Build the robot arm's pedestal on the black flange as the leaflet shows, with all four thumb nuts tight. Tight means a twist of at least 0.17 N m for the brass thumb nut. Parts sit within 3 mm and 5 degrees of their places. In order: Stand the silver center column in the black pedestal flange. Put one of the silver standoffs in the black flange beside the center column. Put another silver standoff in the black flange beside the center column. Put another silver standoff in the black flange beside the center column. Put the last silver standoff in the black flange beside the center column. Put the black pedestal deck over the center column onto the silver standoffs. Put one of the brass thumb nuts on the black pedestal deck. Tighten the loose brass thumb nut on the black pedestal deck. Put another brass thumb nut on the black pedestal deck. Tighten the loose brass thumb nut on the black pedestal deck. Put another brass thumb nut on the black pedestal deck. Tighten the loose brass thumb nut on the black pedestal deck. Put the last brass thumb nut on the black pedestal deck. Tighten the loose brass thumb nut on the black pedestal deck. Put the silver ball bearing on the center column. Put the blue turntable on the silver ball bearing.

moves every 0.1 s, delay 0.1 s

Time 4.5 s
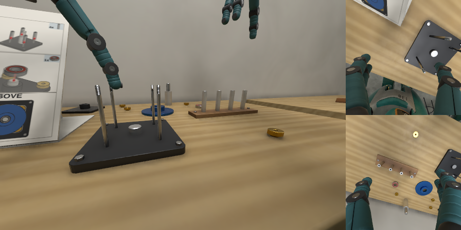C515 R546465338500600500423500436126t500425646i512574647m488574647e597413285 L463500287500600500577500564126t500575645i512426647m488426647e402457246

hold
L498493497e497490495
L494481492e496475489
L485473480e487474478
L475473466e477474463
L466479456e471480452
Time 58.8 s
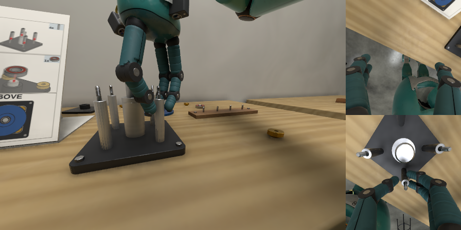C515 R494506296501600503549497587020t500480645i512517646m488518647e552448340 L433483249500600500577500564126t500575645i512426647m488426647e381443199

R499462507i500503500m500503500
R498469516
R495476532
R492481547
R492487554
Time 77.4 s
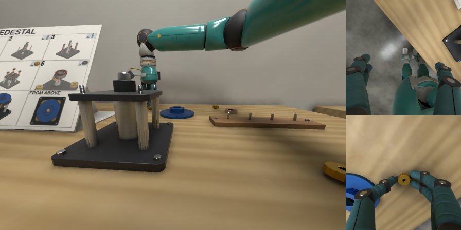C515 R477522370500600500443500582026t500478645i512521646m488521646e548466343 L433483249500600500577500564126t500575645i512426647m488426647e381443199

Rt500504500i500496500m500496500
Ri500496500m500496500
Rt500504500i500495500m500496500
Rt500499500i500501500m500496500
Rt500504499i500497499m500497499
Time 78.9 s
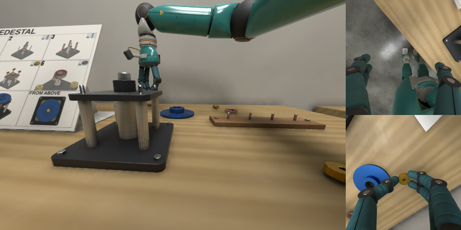C515 R479506360499600501429499570016t500483645i512516647m488516646e551460343 L433483249500600500577500564126t500575645i512426647m488426647e381443199

R514470446499477499500m500489496
R514475444499477500500
R514479443499477500500e509488497
R514482442499477499500e504488496
R513487443499479499500e499488497
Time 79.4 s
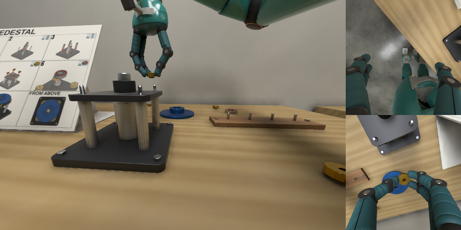C515 R487492331499600501406499534016t500483645i512516647m488516646e558453341 L433483249500600500577500564126t500575645i512426647m488426647e381443199

R511492447499481499500
R508499462499485500500
R505508478498489500500
R502507491499494500500
R500503497
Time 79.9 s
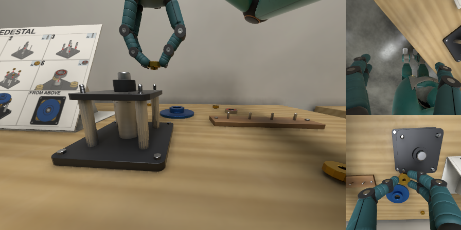C515 R491491310500600500400500506016t500483645i512516647m488516646e557450340 L433482249500600500577500564126t500575645i512426647m488426647e381443199

R499501499499500500500
hold
R500501501499499500500
R500503500500491500500
R500506500500483500500
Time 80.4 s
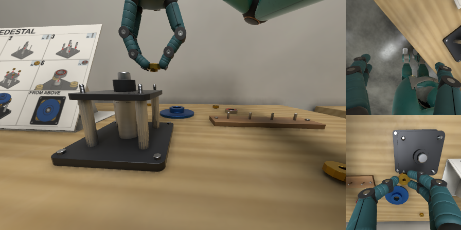C515 R491491310500600500400500504016t500483645i512516647m488516646e557450341 L433482249500600500577500564126t500575645i512426647m488426647e381443199

R500508499500479500500
R500509499500480500500
R500508500500487500500
R500508500
R500507500
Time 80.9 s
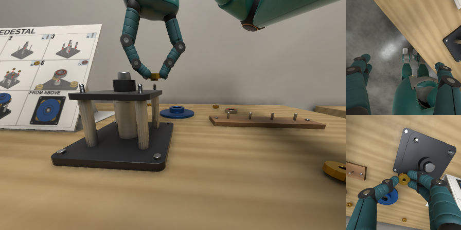C515 R491496310500600499404500473016t500483645i512516647m488516646e557454341 L433482249500600500577500564126t500575645i512426647m488426647e381443199

R500507500
R500507500
R500506500
R500503500
hold
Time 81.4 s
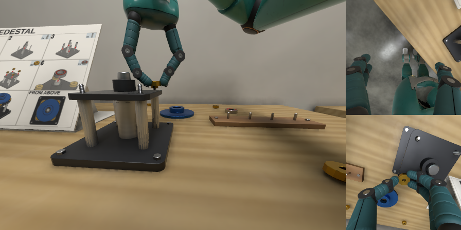C515 R491499310500600500404500473016t500483645i512515646m488516646e557456342 L433482249500600500577500564126t500575645i512426647m488426647e381443199

hold
hold
R500501499500525500500i500491497m500491497e502494499
R500502499500550500500
R500501499500558500500t500512495i500492497m500492497
R500501499500558499500e501493498
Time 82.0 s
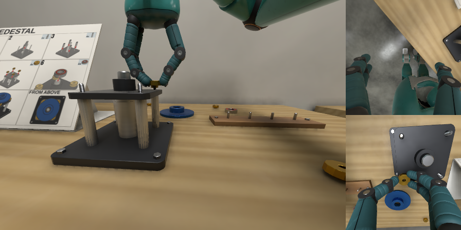C515 R491499310499600500402499520016t500483645i512515646m488516646e558454341 L433482249500600500577500564126t500575645i512426647m488426647e381443200

R500501499500560499500t500511496
R500501499500559500500e501491497
R500501499500558500500
R499501499500559500500
R499501499500559500500e501492498
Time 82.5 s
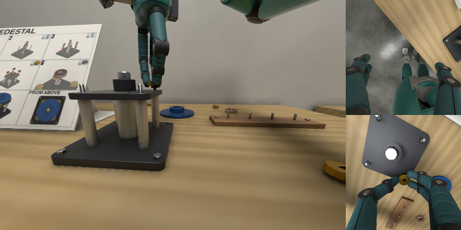C515 R491499310500600500474500597016t500483645i512516646m488517646e558450340 L433482249500600500577500564126t500575645i512426647m488426647e381443200

R500501499500559500500
R500501499499559500500
R500501500499559500500
R500501499500559500500e501493498
R500501499500559500500
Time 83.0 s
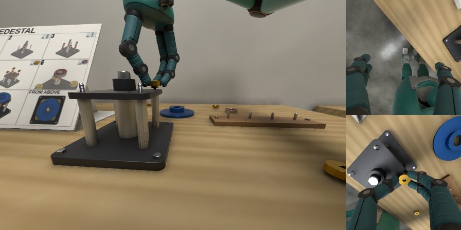C515 R490499310500600500575500566016t500483645i512516646m488516646e559447339 L433482249500600500577500564126t500575645i512426647m488426647e381443200

R500501499499559500500
R500501499499559500500e500493497
R500501499500558500500
R500501499500559500500
R500501499499559500500
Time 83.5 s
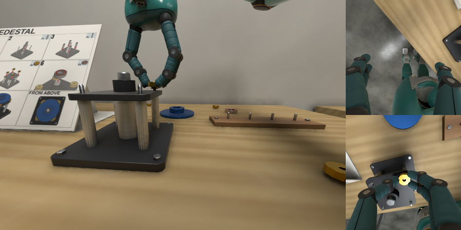C515 R490499310500600500593500462016t500483645i512516646m488516646e560443338 L433482249500600500577500564126t500575645i512426647m488426647e381443199

R500501499499559500500e502493497
R500501498500559500500
R500501498500559500500
R500501498500559500500
R500501499500559500500i500492498m500493498e501493497
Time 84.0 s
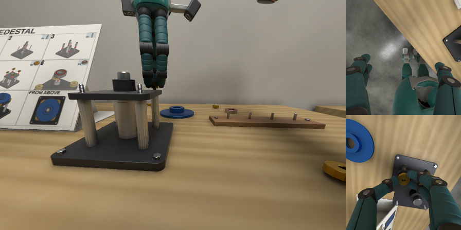C515 R491499310500600500507500400016t500482645i512515646m488516646e561441337 L433482249500600500577500564126t500575645i512426647m488426647e381443199

R500501499499559500500
R500501499499555500500
R499501499500534500500
R499501499500513500500
hold
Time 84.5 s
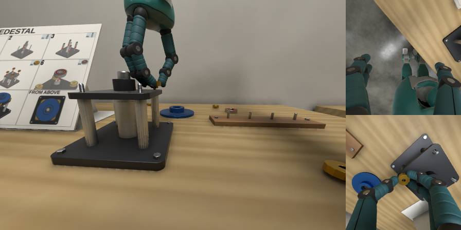C515 R491499310500600500429500429016t500482645i512515646m488516646e561438336 L433482249500600500577500564126t500575645i512426647m488426647e381443200

hold
R500499499500499500500t500509497i500495498m500495499
R500497499500495500500t500503499i500498499m500498499
R499495499500474500500t500499500i500501500m500501500e501498500
R499493500500452500500t500498500i500502500m500502500e499499500
R499493500500443501500t500497500i500503500m500503500e499503501
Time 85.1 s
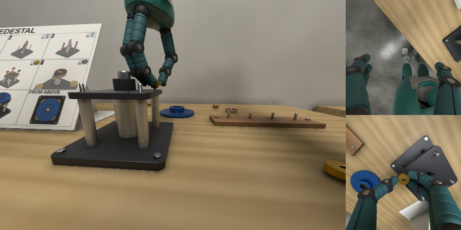C515 R491498310500600500441500419018t500481646i512516646m488516646e561438336 L433482249500600500577500564126t500575645i512426647m488426647e381443199

R499496499500441500500i500505500m500504500e498506503
R499498500500441500500i500505500e498506503
R499500500500441500500m500503500
R499501500500442500500e498504502
R499500500500440500500
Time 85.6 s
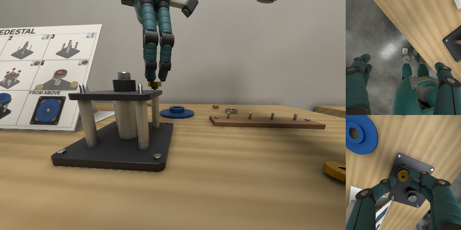C515 R491496310500600500544500410026t500478646i512521646m488521646e560441337 L433482249500600500577500564126t500575645i512426647m488426647e381443199

R500499500500441500500t500499500
R500500499500442500500
R500500499500441500500e498505502
R500500499500441500500
R500500499500440500500
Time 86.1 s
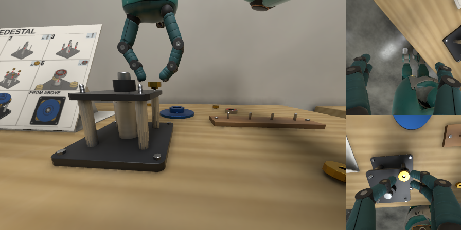C515 R490496310501600500600499500028t500477646i512522646m488522646e559444338 L433482249500600500577500564126t500575645i512426647m488426647e381443199

R500501500500441500500e499505502
R500501500500441500500
R501500499500441500500
R501500499499442500500
R501500500499441500500e501506502
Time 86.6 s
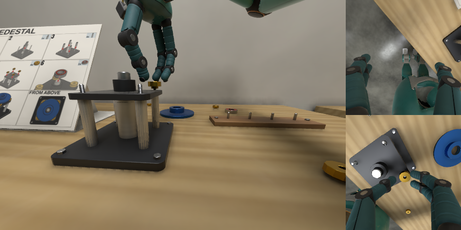C515 R491496309500600500544499590028t500477646i512522646m488522646e558447340 L433482249500600500577500564126t500575645i512426647m488426647e381443200

R501500500500441500500
R501500500500440500500
R501501501500441500500e501507502
R500500501500442501500
R500502500500441500500
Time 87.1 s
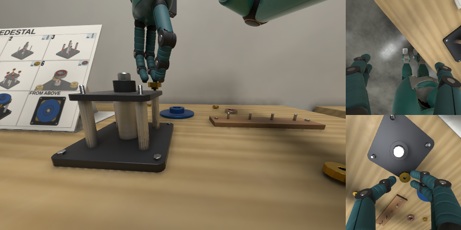C515 R491497309500600500439500579028t500477646i512522646m488522646e558451341 L433483249500600500577500564126t500575645i512426647m488426647e381443199

R500505500500440500500e498509502
R500507501500441500500e501509502
R500506501500446500500e500509502
R500504501500466500500
hold
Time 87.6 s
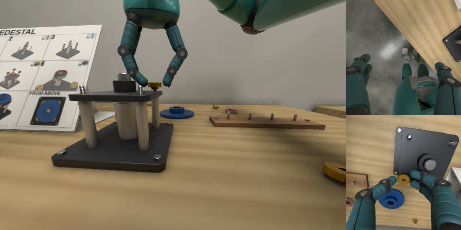C515 R491499310500600500402500483028t500477646i512522646m488522646e557456342 L433483249500600500577500564126t500575645i512426647m488426647e381443199

R500500500500498500500
hold
hold
Rt500505500i500497501m500497501
Ri500496501m500496501
Rt500506500i500495500m500495500
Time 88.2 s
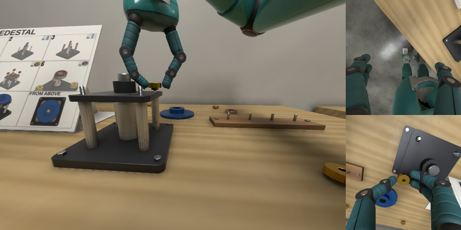C515 R491500310500600500404500472025t500479646i512521647m488521647e557457342 L433483249500600500577500564126t500575645i512426647m488426647e381443199

Rt500501500i500494500m500494500
Ri500494500m500494500
Ri500494500m500499500
Rt500506498i500498498m500497498
Rt500511496i500496497m500495497
Rt500514495i500494497m500492497
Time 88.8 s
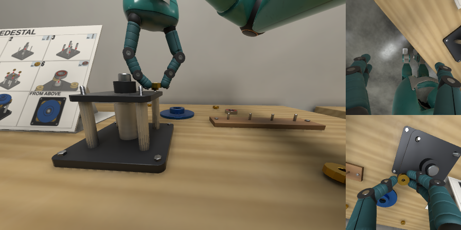C515 R491500310500600500404500472019t500480646i512515647m488517647e557457342 L433483249500600500577500564126t500575645i512426647m488426647e381443199

Ri500493497
R500500499500504500500t500511496i500492497
R500500499500525500500m500491497
R500500499500547500500t500511496
R500500499500557500500e501491498
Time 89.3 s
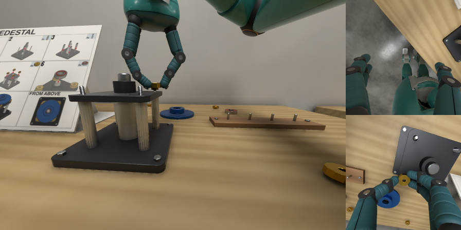C515 R491500310500600500401500487017t500482645i512515646m488517647e557457342 L433483249500600500577500564126t500575645i512426647m488426647e381443199

R500500499500559500500t500512495i500491497m500490496
R500499499500559500500
R500499499500559500500e501492499
R500500500500559500500
R500500500500559500500e502491497
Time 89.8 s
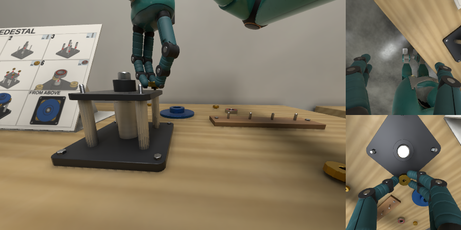C515 R491500309500600500443500582016t500483645i512516646m488517647e558453341 L433483249500600500577500564126t500575645i512426647m488426647e381443199

R500500500500559500500
R500500500500559500500
R500499500499559500500
R500499500499560500500e503491497
R500500500500559500500
